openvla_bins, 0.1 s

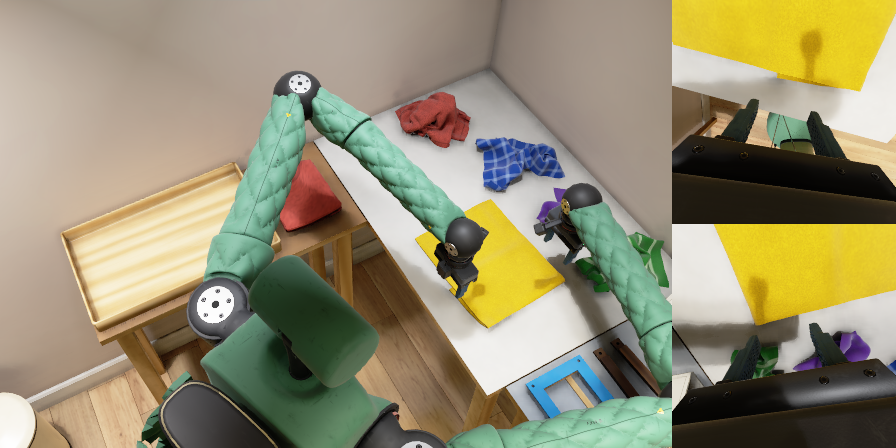R 560 62 1793, 1 54 84, -50 -73 47, 66. L 283 142 1750, 1 53 85, 50 73 -46, 66. Base. Camera 1620, -4 -57 -82

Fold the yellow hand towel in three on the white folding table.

126 126 129 127 129 127 152 125 126 130 126 128 128 152 128 128 128
